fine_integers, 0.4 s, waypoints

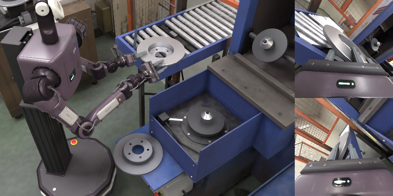R 527 289 989, 61 79 -1, 51 -40 -76, 32. L 397 373 988, 73 68 -1, 55 -59 59, 49. Camera 692 -1074 2149, -13 68 -72, 98 18 0
52706,28947,98918,-16828,-458,-10532,3240,39656,37250,98757,-16754,-13835,-21527,4890

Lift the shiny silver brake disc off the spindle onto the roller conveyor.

51714,29860,100199,-15822,-1130,-11384,0,40115,36924,99469,-16348,-11981,-22127,902
